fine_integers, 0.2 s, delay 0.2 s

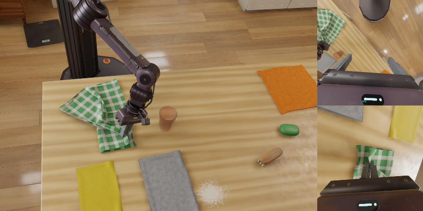R 582 -486 26, -6 -39 -92, -43 -82 37, 3. L 511 -33 430, 0 0 -100, 0 100 0, 110. Camera 960 -1003 1101, -26 53 -80, 83 55 10
58213,-48634,2551,26711,-6158,457,279,51135,-3306,43009,-17,-31406,-43,11000

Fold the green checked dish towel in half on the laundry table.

58702,-48956,2617,26714,-6150,463,979,51158,-3270,42998,-13,-31413,-22,11000
